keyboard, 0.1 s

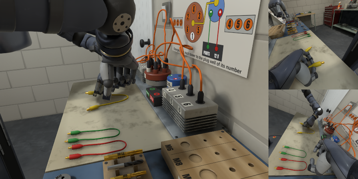R -69 176 408, -18 98 2, 13 0 99, 12, tips 18 28 107, 17 66 108, 7 43 74, -10 40 66, -22 39 60. L -191 306 723, -49 87 -6, -12 0 99, 2, tips 18 -34 106, 20 -58 108, 6 -45 63, -10 -43 55, -22 -41 51. Base. Camera 321, -2 37 93, 100 6 0

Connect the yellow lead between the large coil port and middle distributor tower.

R> x1 L> a1 w7 e1 x2
